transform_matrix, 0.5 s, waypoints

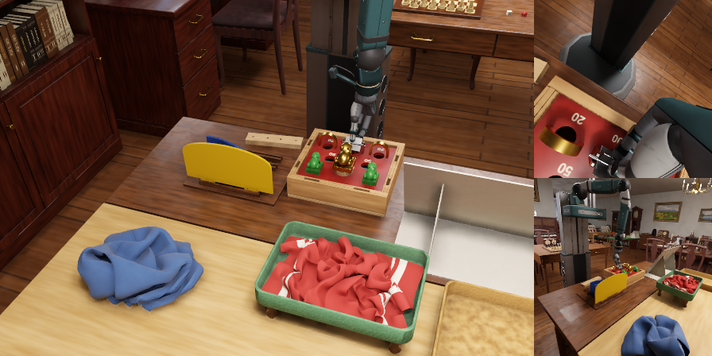R 345 193 94, 61 -5 -79, -79 8 -61, 0, tips 13 36 124, 18 46 124, 5 50 124. Base. Camera 1563 618 972, -68 -39 -62, -47 88 -5
matrix: -0.093 -0.788 0.608 0.345 -0.996 0.080 -0.049 0.193 -0.010 -0.610 -0.792 0.094; gripper: 0.000; thumb: 0.013 0.036 0.124; index: 0.018 0.046 0.124; middle: 0.005 0.050 0.124
base: 0.000 0.000 0.000

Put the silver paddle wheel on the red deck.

matrix: -0.093 -0.787 0.610 0.342 -0.996 0.079 -0.051 0.194 -0.008 -0.612 -0.791 0.096; gripper: 0.005; thumb: 0.013 0.030 0.124; index: 0.017 0.053 0.125; middle: 0.005 0.055 0.124
base: 0.001 0.000 0.001
